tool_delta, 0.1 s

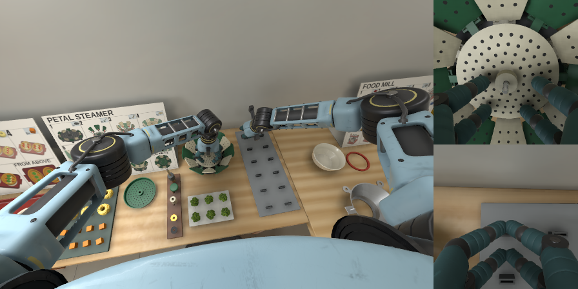R 146 639 474, -8 91 42, 98 0 19, 0, tips 18 -5 131, 19 6 132, -19 6 131, -19 -5 131. L -37 643 348, -4 100 -3, 100 4 2, 44, tips 19 35 131, 19 -25 131, -19 -24 131, -19 25 131. Base. Head -9 57. Camera 706, 0 84 54, 100 0 0

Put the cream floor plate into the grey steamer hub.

R500500500500500500500t500506497i500490495m500491496r500509496 L498500479500500500498t500496501i500500500m500500500r500500500 B500500500 E500500
